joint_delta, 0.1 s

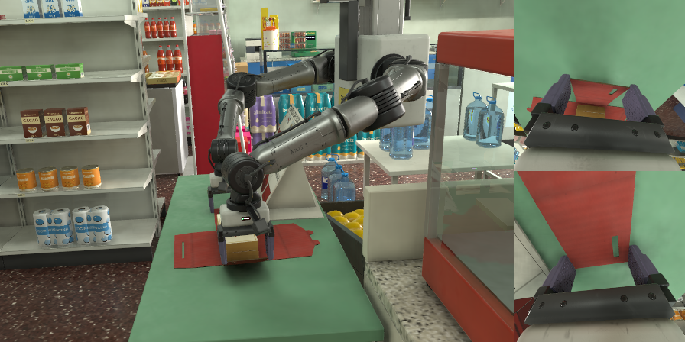R joints 84 -2 -114 68 93 -65 -11, 536 76 872, 0 0 -100, 99 -13 0, 86. L joints 92 52 -118 55 105 -69 83, 599 552 949, 0 3 -100, 99 -13 0, 85. Torso joints 377. Base. Camera 816 1453 1412, -25 -92 -29, -96 27 -4

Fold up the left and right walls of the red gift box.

R498499498498499501500496 L500500500501500500500494 B500500500
